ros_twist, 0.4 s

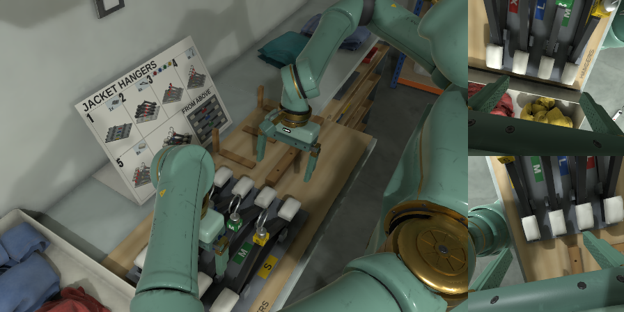R 385 -12 171, 0 17 -99, 100 1 0, 110. L 412 288 191, 1 -1 -100, -100 0 -1, 110. Base. Camera 132 580 807, 40 -60 -69, -84 -54 -1

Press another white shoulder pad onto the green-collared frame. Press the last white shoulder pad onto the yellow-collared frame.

right_twist: {linear: {x: 0.094, y: -0.065, z: 0.157}, angular: {x: 0.48, y: 0.01, z: -0.02}}
right_gripper: {position: 0.110}
left_twist: {linear: {x: 0.002, y: -0.001, z: 0.087}, angular: {x: 0.00, y: 0.00, z: 0.00}}
left_gripper: {position: 0.110}
cmd_vel: {linear: {x: 0.000, y: 0.000}, angular: {z: 0.000}}
